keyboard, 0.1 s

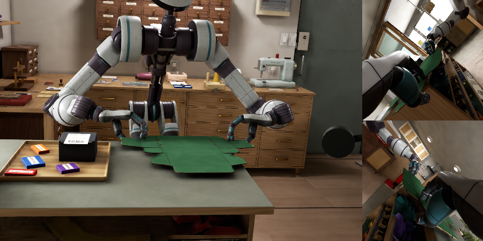R -160 497 1637, 57 76 -30, 81 -57 10, 41, tips 22 27 154, 30 88 155, 6 88 154. L 267 500 1695, -48 76 -44, 81 57 11, 41, tips 22 -27 153, 29 -89 154, 6 -88 154. Base. Camera 1361, 1 24 97, 100 -6 0

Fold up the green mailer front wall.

R> r2 k1 j4 x1 thumb 0 1 -1 L> r2 i1 l4 x1
